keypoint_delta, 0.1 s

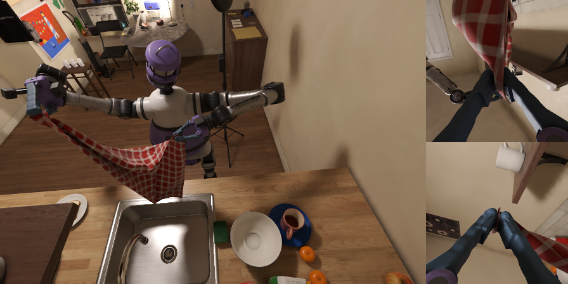R -458 300 358, 39 -8 -92, 3 100 -7, 1. L -180 579 504, -88 6 -47, 47 20 -86, 2. Camera 1004, -5 78 63, 100 6 0

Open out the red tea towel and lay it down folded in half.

R476527505502523498501514501 L526470492496509511501517504
